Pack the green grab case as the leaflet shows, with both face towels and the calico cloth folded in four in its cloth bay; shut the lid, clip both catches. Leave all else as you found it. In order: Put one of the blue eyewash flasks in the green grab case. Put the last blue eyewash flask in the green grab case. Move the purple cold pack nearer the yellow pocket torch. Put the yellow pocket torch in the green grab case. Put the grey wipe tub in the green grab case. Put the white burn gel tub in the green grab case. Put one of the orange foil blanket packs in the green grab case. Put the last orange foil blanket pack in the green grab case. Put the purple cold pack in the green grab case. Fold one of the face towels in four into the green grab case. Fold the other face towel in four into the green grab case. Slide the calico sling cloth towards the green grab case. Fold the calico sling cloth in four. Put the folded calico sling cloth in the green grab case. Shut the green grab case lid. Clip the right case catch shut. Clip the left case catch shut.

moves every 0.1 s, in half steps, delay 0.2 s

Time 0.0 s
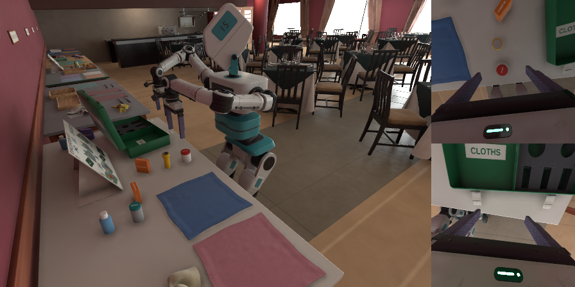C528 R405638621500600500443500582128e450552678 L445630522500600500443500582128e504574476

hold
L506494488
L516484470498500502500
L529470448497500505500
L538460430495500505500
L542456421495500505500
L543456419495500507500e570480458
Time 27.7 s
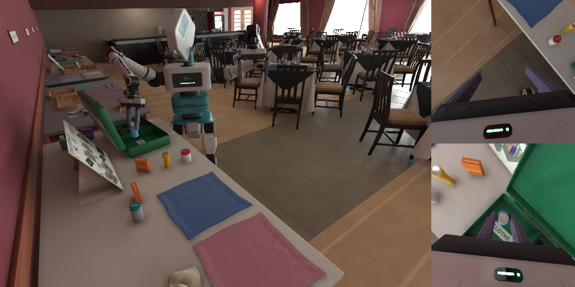C528 R376637554492594467403500524039e340545631 L548580567501595469400500498128e569562644

R535500482498492500500 L503498503 B500500483
R533500484498492500500 L505500503500498500500 B500500484
R531498485500494500500e514506480 L505500503 B500500486
R529498485500494500500e508512480 L505500503 B500500487
R528500488500494500500e506514480 L505500503 B500500488
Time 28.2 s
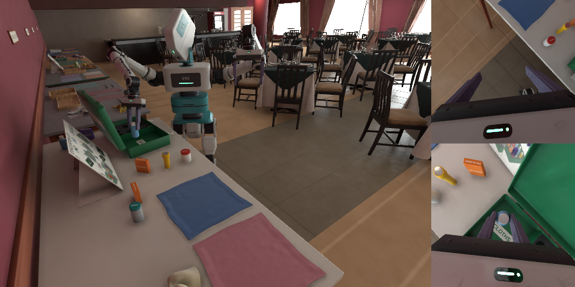C528 R377637553492594466403500523039e342544632 L541580561499595469400500504128e566562636

R526500488500494500500e504514483 L505500503 B500500489
R524500488500494500500e503514485 L505500505500498500500 B500500490
R520500489e503512487 L505500505 B500500492
R519500492500496500500e501510487 L505500503 B500500493
R517498492e502508489 L505500503 B500500494
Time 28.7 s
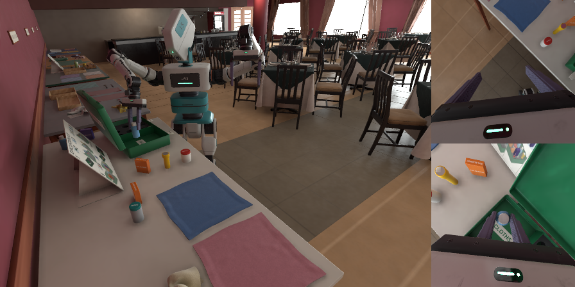C528 R378637553493594467402500522039e341548632 L537580558498595470400500507128e565563631

R513498493500498498500e503506493 L505500505500498500500 B500500495
R511500495500498500500e503504495 L505500505
R509500496e503504495 L505500505 B500500499
R507500496500498500500 L507500505
R506500499 L505500503500498500500
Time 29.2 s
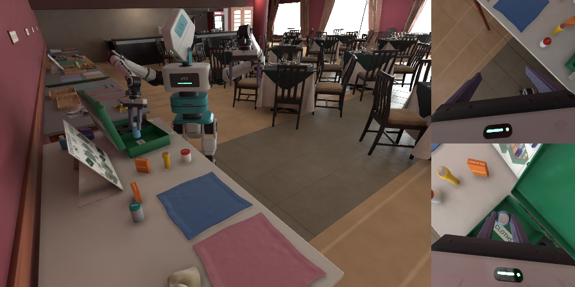C528 R380637552493594466402500521039e341550631 L536580557498595470400500508128e564563630

R504498499 L502500502
L502500502
hold
hold
hold
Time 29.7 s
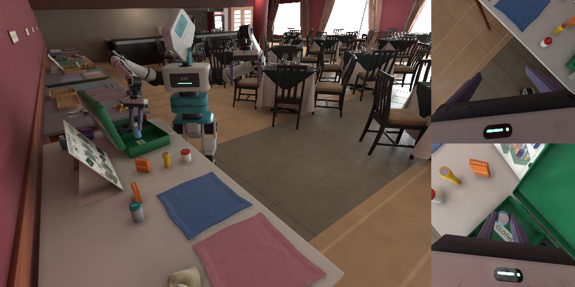C528 R381637551493594466402500521039e342551630 L537580558498595470400500507128e565563630

R483500516500502500500e478508513
R465500535500504500500e455518529
R448500551500506500500e443516548
R434500562500508500500
R431500567500508500500
R429500567502508502500
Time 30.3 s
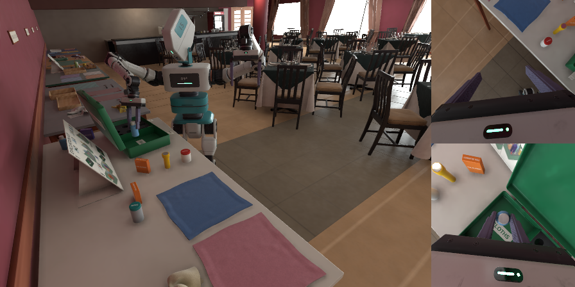C528 R374637558492594466403500523039e334553637 L537580558498595470400500507128e565563630

R427500568502508502500
R427502568502508502500
R429506567502510502500
R429512565502508502500
R433530556502506502500
